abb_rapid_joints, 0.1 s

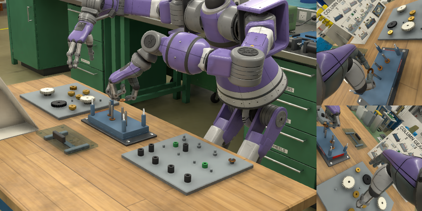R joints 111 79 -71 121 83 -65 18, 476 -267 162, 1 0 -100, 90 43 0, 96, tips 15 -12 123, 24 106 124, 6 106 125, -10 41 66. L joints 107 39 -79 113 62 -66 37, 508 21 97, 0 0 -100, -77 64 0, 6, tips 18 -31 107, 18 -60 109, 7 -45 63, -10 -42 56. Torso joints 404. Base. Camera 1408 1311 662, -59 -73 -34, -78 63 1
T_ROB_R: MoveAbsJ [110.7,79.0,-71.5,121.2,83.1,-64.7,18.2], vmax, fine, tool0;
T_ROB_R: g_MoveTo 96.0;
T_ROB_R: Set_thumb [15.4,-12.5,122.6];
T_ROB_R: Set_index [23.7,106.3,124.1];
T_ROB_R: Set_middle [6.1,106.2,125.4];
T_ROB_R: Set_ring [-10.1,40.7,65.9];
T_ROB_L: MoveAbsJ [107.4,38.8,-79.4,113.4,62.2,-66.3,37.3], vmax, fine, tool0;
T_ROB_L: g_MoveTo 6.3;
T_ROB_L: Set_thumb [18.0,-31.3,106.9];
T_ROB_L: Set_index [18.1,-60.1,108.6];
T_ROB_L: Set_middle [6.7,-45.1,63.1];
T_ROB_L: Set_ring [-10.1,-42.4,56.0];
Set_torso [404.2];
Set_base [0.0,0.0,0.0];

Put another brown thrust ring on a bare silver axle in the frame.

T_ROB_R: Set_thumb [15.6,-11.7,122.9];
T_ROB_R: Set_index [23.9,105.9,123.6];
T_ROB_R: Set_middle [6.1,106.4,125.3];
T_ROB_R: Set_ring [-10.1,40.6,65.5];
T_ROB_L: MoveAbsJ [107.2,38.8,-79.5,113.4,61.9,-66.1,37.3], vmax, fine, tool0;
T_ROB_L: g_MoveTo 0.0;
T_ROB_L: Set_thumb [17.8,-34.7,104.4];
T_ROB_L: Set_index [19.1,-54.1,105.7];
T_ROB_L: Set_middle [6.7,-44.6,63.4];
T_ROB_L: Set_ring [-10.1,-42.5,55.9];
Set_base [-0.1,0.0,0.0];
